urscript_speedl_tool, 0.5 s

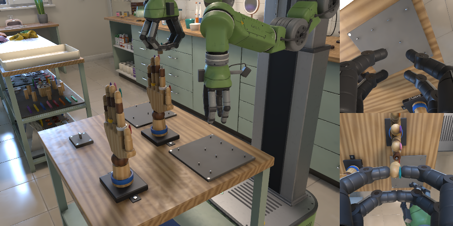R -26 185 859, 0 100 1, 84 0 55, 11, tips 19 -14 130, 18 12 131, -18 6 127, -18 -5 127. L 111 350 760, -1 100 1, 7 1 -100, 26, tips 18 21 147, 18 -21 147, -18 -20 146, -18 20 147. Base. Camera 1269, -2 40 91, 100 5 0

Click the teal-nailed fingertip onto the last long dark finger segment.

speedl(in_tool([0.000, 0.004, 0.058, 0.04, -0.03, -0.02]), a=5) # right
rq_move(255) # right
set_thumb([0.000, 0.000, 0.000]) # right
set_index([0.000, 0.000, 0.000]) # right
set_middle([0.000, 0.000, 0.000]) # right
set_ring([0.000, 0.000, 0.000]) # right
speedl(in_tool([0.000, 0.000, 0.000, 0.00, 0.00, 0.00]), a=5) # left
rq_move(202) # left
set_thumb([0.000, 0.000, 0.000]) # left
set_index([0.000, 0.000, 0.000]) # left
set_middle([0.000, 0.000, 0.000]) # left
set_ring([0.000, 0.000, 0.000]) # left
set_base([0.000, 0.000, 0.000])
